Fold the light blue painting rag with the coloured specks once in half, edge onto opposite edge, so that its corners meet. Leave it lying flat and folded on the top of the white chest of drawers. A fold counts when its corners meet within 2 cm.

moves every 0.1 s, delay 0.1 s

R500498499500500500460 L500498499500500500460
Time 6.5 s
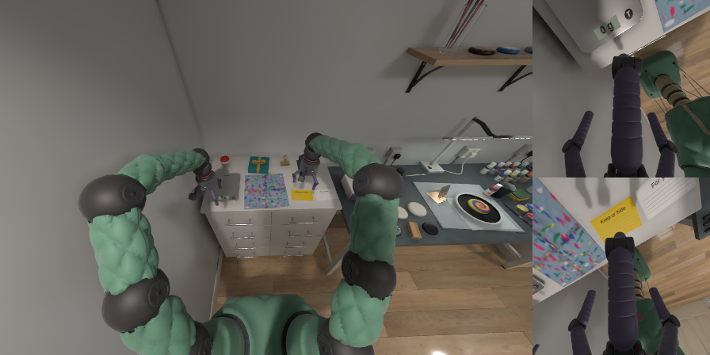C548 R549672391500600500600500503102e563581309 L435676371500600500600500503102e425574294

R499499500500497500460 L502499501500500500460
R497500503500492499460 L505500505500500501460
R493502508500487499500 L512502513500499501500
R489504514499482498500 L519503523500499502460
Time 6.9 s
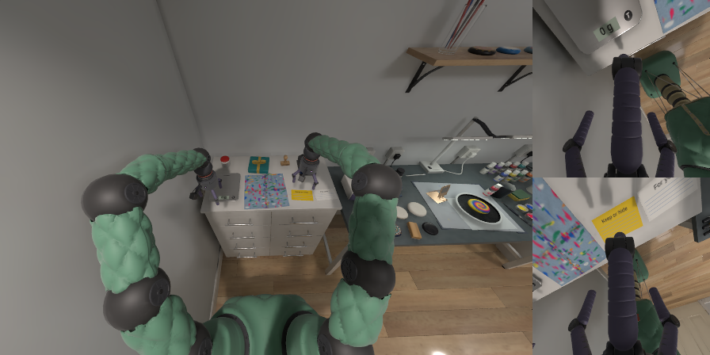C548 R548672392501600500599499511093e562582311 L437676373499600500600501504090e427575296

R484508520499480498460 L527506532500499502460
R480512524499479498460 L533510538500499502460
R479516525499478498473 L535513541500499502477
R479518525499478498500 L535515540501499502500
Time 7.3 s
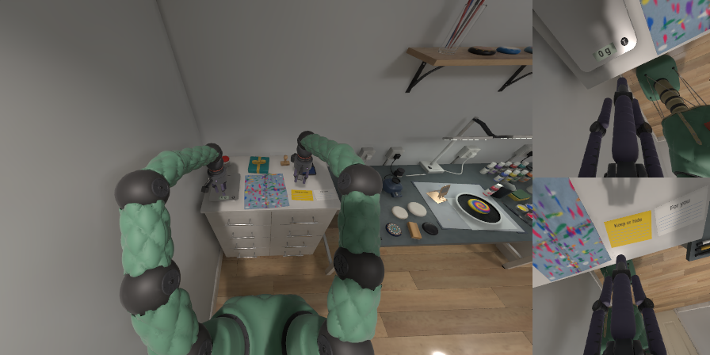C548 R542676400503600498594498535028e556590318 L447680385497600499600503505029e434583307

R481520524500478498500 L533517538501499502500
R482522522500478498500 L530519535501499502500
R484525519500478498500 L528522532501499502500
R485527518500478498500 L525523529501499502500
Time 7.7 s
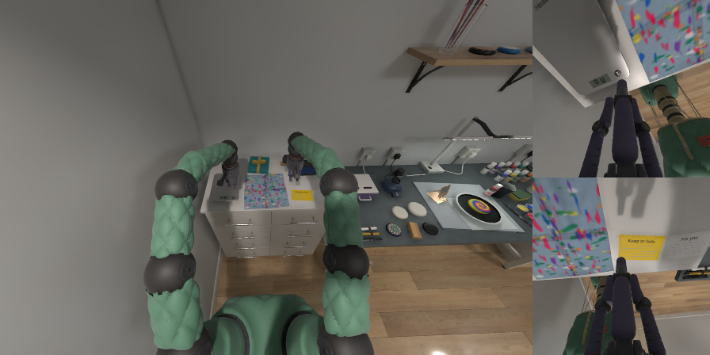C548 R536683407506600499583496556029e551599323 L456686397495600499600505506028e442592315

R486529516500478498500 L522525526501499502500
R488531514500478498500 L520527522500499502500
R490530511499479498500 L517527519500499502500
R492528508499479498500 L513525514500499502500
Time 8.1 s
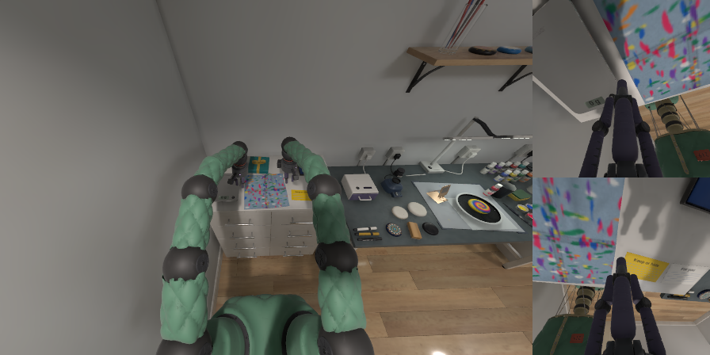C548 R531695414508600499562495578029e543614330 L465696407492600498599508507028e452610325

R494522506500480498500 L509519510501499502500
R496516503500482499500 L505513505501499502500
R498508500500487499500 L503507502
hold
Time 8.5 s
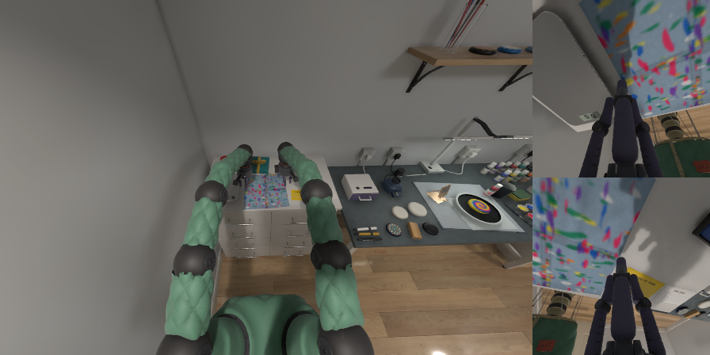C548 R529702416510599501544495590029e541621331 L467702410490599499599510509028e456618327

R500500498
hold
hold
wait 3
R500497496 L499497497
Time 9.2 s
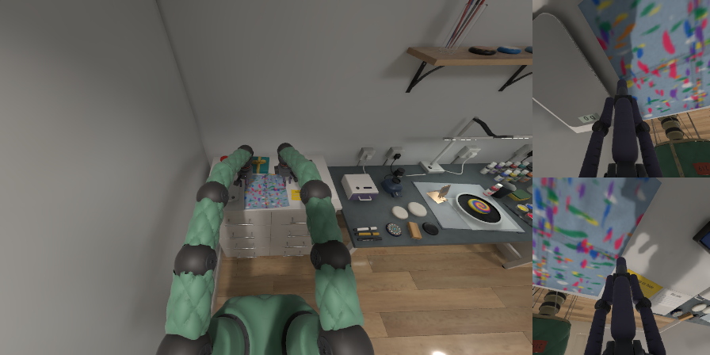C548 R529703416511599501542495591029e541621331 L467703411490599499599510509028e456619328

R500496496 L499496496
hold
L500498497
hold
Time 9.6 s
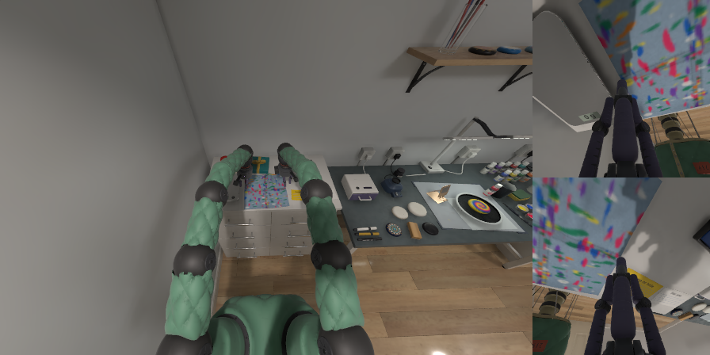C548 R529702415511599501542495591029e541620331 L467702410490599499599510509028e456618327

hold
R500499498
R500507498 L500507498
R500518499 L499518499
R500527500 L499527499
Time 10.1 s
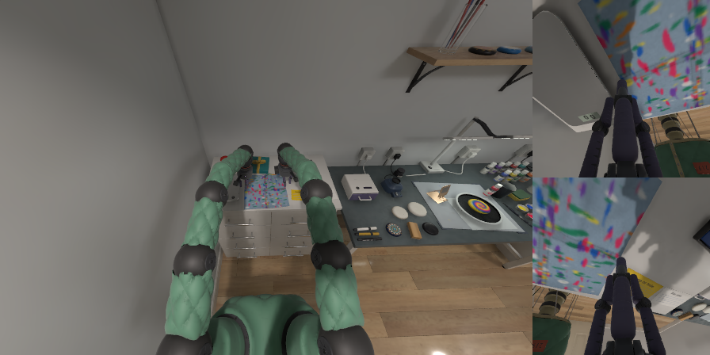C548 R529703416510599501542495591029e541621332 L467703410490599499599510509028e456619328

R499528500 L499528499
R500521499 L499521499
R500513498 L499514498
R501506498 L499507498
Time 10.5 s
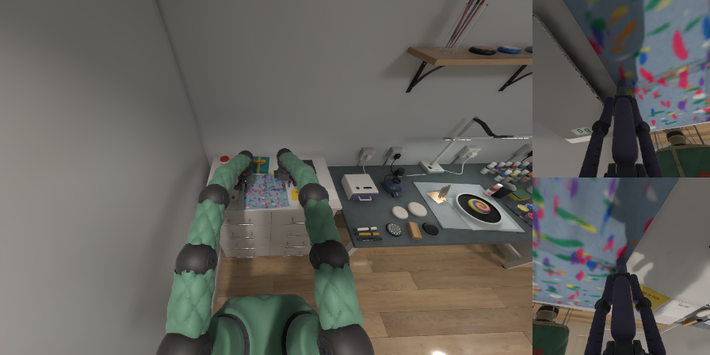C548 R529713416511599500542495591029e540627332 L467713410490599499599510509028e456625329

R501505498 L499506498
hold
L500505498
L500505498500500501500
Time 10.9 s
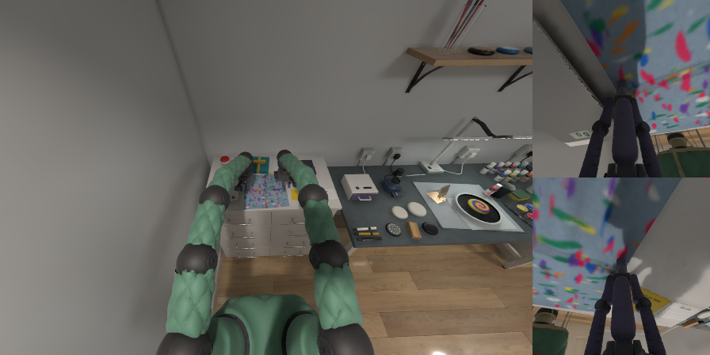C548 R529713417510599501542495591029e540628334 L467713411490600499599510509028e456626330

R500504498500500500493 L500504497500500501493
hold
R499504497500500500490 L501504498500500501486
R499504497500500499490
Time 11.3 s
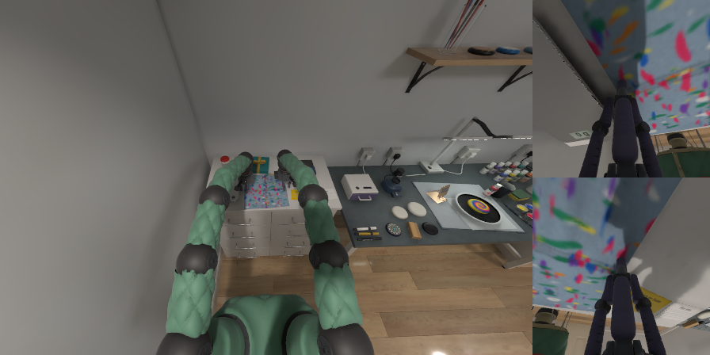C548 R529713417510600501542495591024e540628334 L467713411490600500599510509021e456625330

R498503497500499499491 L501503498500500501493
R498503497500499499491 L502503498500500500493
R499503497500500500495
R499503497500500500500 L501503498
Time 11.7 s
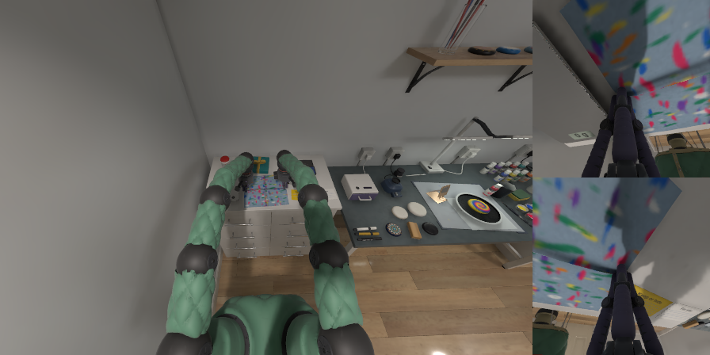C548 R528713417510599501542495591008e540628333 L468714411490599500599510509006e457625329

L501503498
R499503497 L502503498
hold
hold
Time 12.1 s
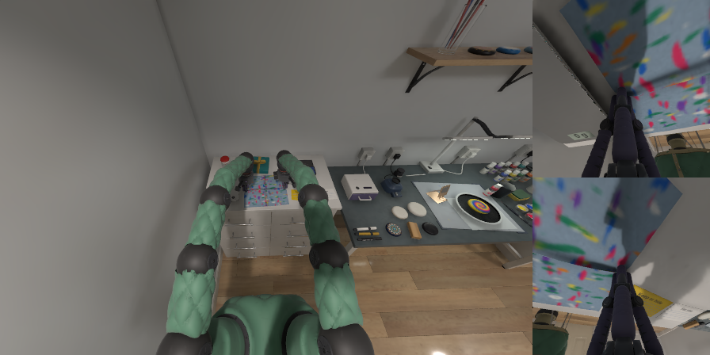C548 R528714417510599502542494591005e540627333 L468714411490599500599510509006e457626330

hold
R499497499500500500500 L500497499500500501500
R499489502502500500500 L500490502502500501500
R499475509505500500500 L499476509505500501500
R500461515509500500500 L497461515509500501500
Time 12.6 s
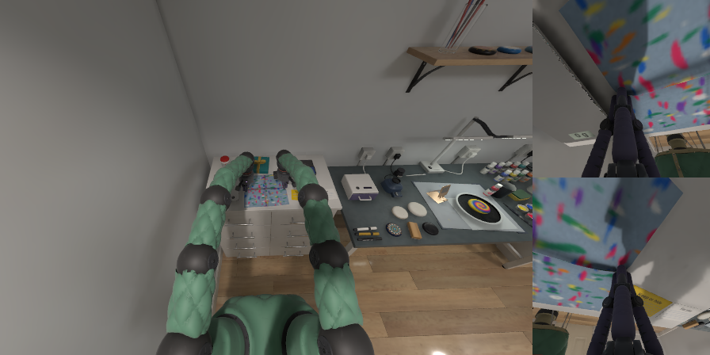C548 R528711417510599503542493591005e540625332 L468711412489599501599511509006e457624328

R499451522512500501500 L497450521512500501500
R498448526514500501500 L496447526514500501500
R498447529516500502500 L497447529515500501500
R498447529516500502500 L497448530516500501500
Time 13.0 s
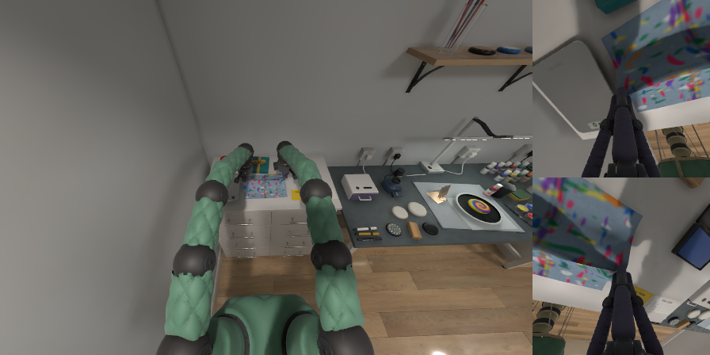C548 R527694427509598519542479588004e540617330 L467694421488598517599510511006e456615327

R498453525514500501500 L497454525514500501500
R498460520511500501500 L498461520512500501500
R498472514508500500500 L498472514508500501500
R499482508505500500500 L499481509505500501500
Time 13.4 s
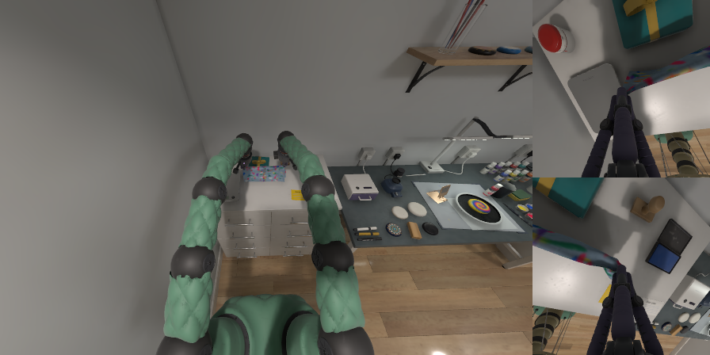C548 R527680435507594532542468585004e540612329 L466681429487594531599510513006e456610325

R500490503503500500500 L500489503503500500500
L500495500
hold
R500498498
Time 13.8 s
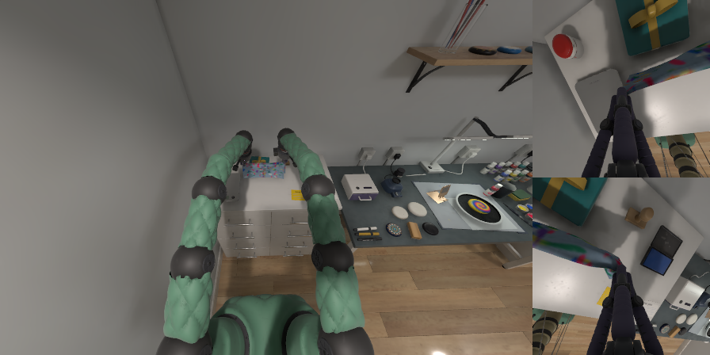C548 R526678436507593535542466584004e540611329 L466678431487593533599510513006e456609325

hold
hold
R500500497 L500499497
R500504494 L500503494
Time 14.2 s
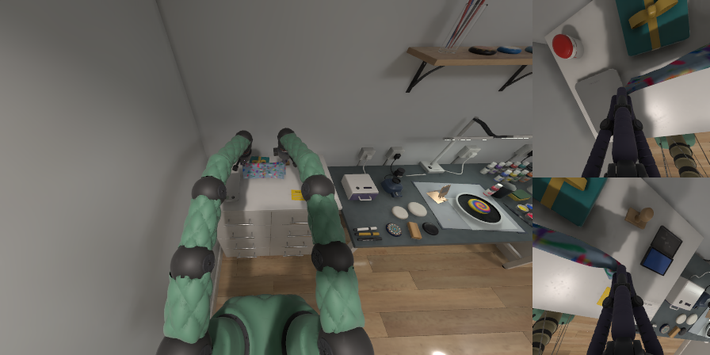C548 R526678436507593535542466584004e540612329 L466678431487593533599510513006e456609325

R501510490 L501509490
R502517481 L501517481
R503522472 L502521472
R503526459 L503526460
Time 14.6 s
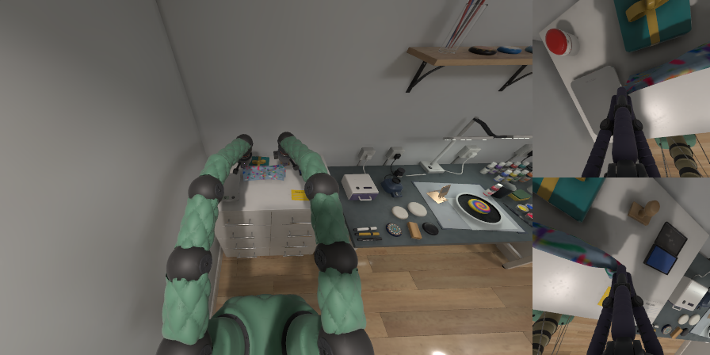C548 R527684431508593535542465584004e543606326 L466684426486593533599510513006e454604322

R504528450 L504528451
R504531445 L504531445
R505532444 L505532444
R504534446 L505534446
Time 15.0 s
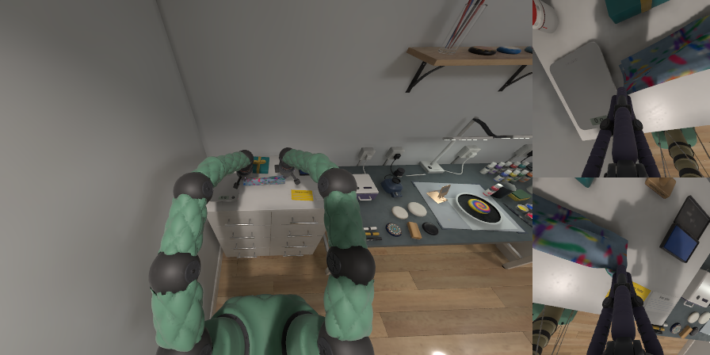C548 R528695414508593535542465584004e550595320 L468695409486593534599510513006e450595316

R504534449 L505535449
R504534454 L504533454
R503531459 L503531459
R502525467 L502525467
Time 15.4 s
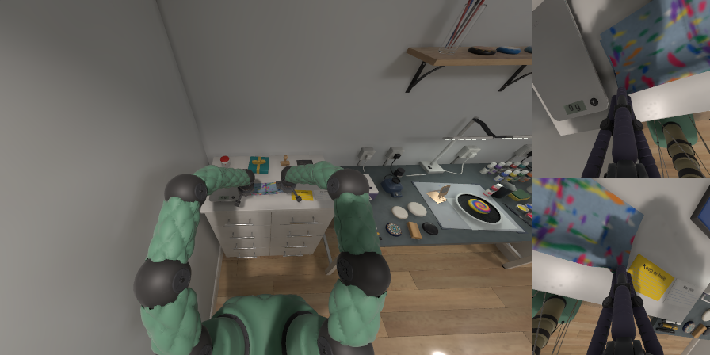C548 R530707398507593535542465584004e553592316 L469707393487593534599510513006e448593312

R501518474500500500516 L502519475499500500515
R501510484 L501510485
hold
L500500497500500500500
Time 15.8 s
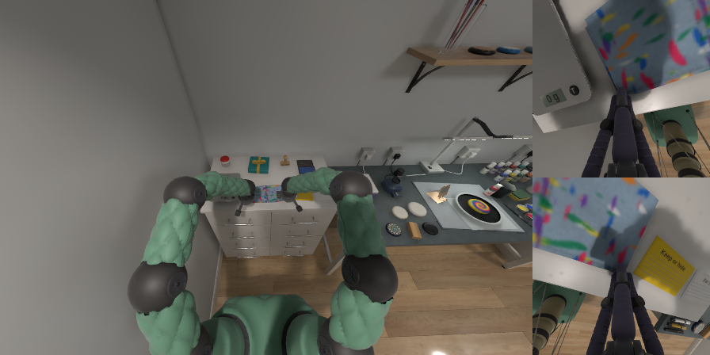C548 R530712392507593535542465584015e554593315 L470712387487593533599510513006e448594311

hold
hold
hold
hold
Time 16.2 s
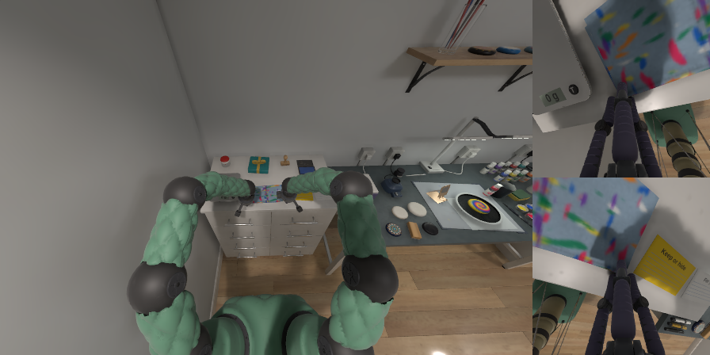C548 R530712392507593535542465584020e554593315 L470712387487593533599510513021e448594311

R500497498500500500510 L500497497500500500510
R500494497500500500515 L500493496500500500515
R501486494498500500500 L499486494498500500500
R503477494496500500540 L497477494496500500540
R508465496492500499537 L493465495492500500500
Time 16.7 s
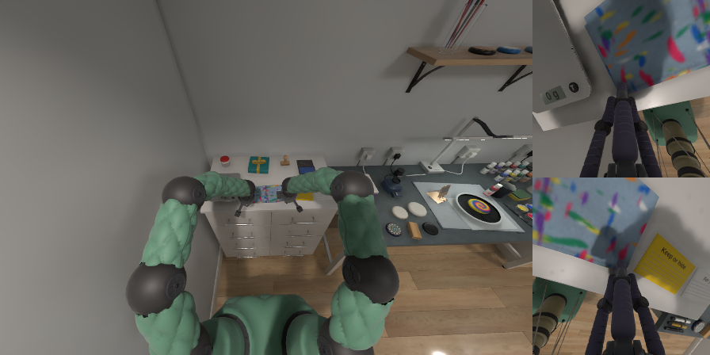C548 R530710390507594534542466584031e555590313 L470710385486594532599510513031e447591309

R512456499487500499540 L489456497488500499540
R516449503484500499534 L484448501485500498534
R518446507483500499524 L480446503483500498524
R519449509484500499500 L479449505483500498500
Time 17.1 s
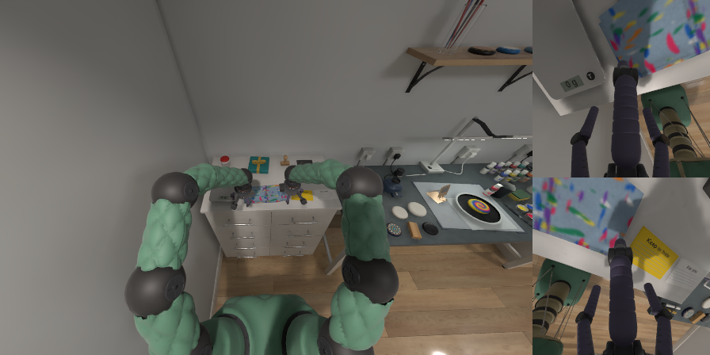C548 R535695391509598520542478588096e556584312 L466695385487597519599511511096e444584307

R518456509485500499500 L480456506485500498500
R515467508488500499500 L483468505488500499500
R511478506491500499500 L487479504491500499500
L492489501
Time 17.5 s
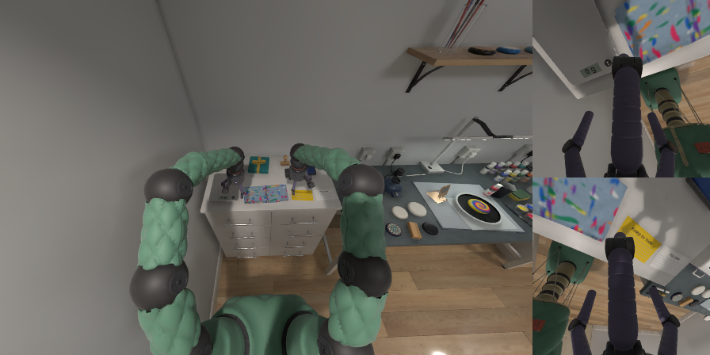C548 R541681394510599504542492590102e556586314 L459681387489599502599510509102e443584309

hold
R501498499 L499497499
hold
hold
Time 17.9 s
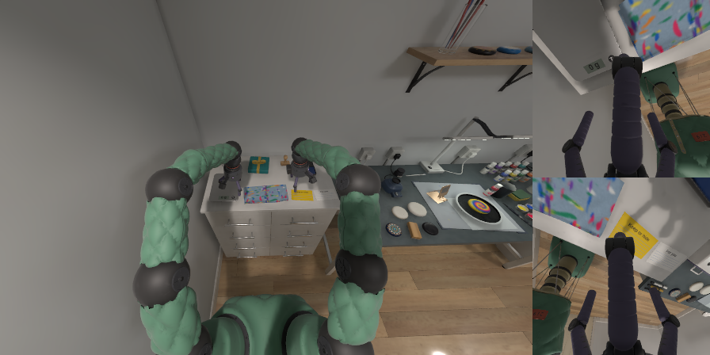C548 R542680395510599501542495591102e556587315 L458679387490599499599510509102e442585309

hold
hold
L500499499
R500498499
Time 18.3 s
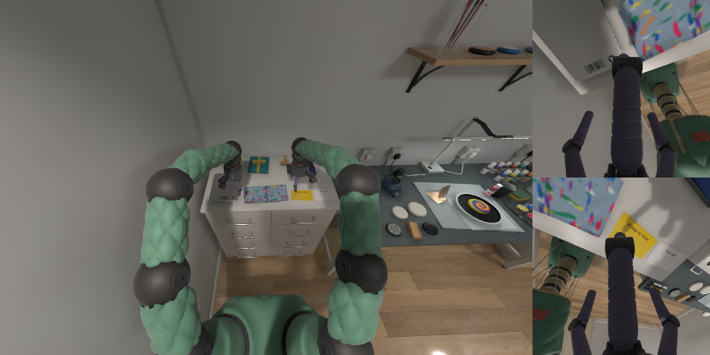C548 R542680395510599501542495591102e556587315 L458679387490599499599510509102e442585309

hold
hold
L500498499
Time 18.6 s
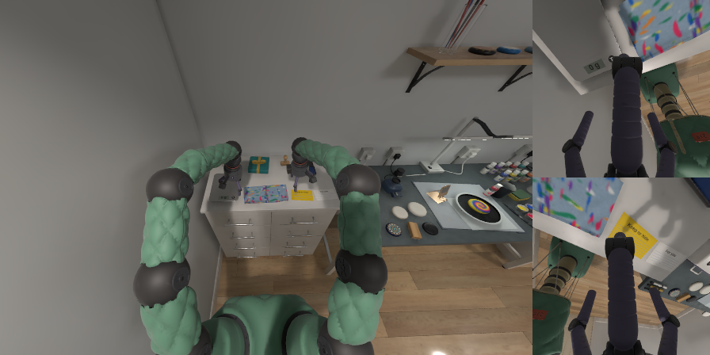C548 R542680395510599501542495591102e556587315 L458680388490599499599510509102e442585309

hold
hold
hold
hold
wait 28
done
